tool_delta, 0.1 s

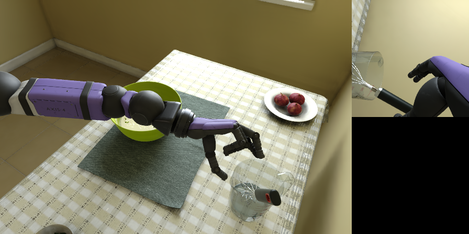R 137 443 290, 50 53 -69, 86 -31 39, 74, tips 15 3 122, 24 92 122, 6 92 123, -8 31 78, -18 32 70. Base. Camera 671, 0 72 70, 100 0 0

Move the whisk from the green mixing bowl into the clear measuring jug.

R499486462500500500519t500487500i500512497m500513500r500500500l500500500 B500500500
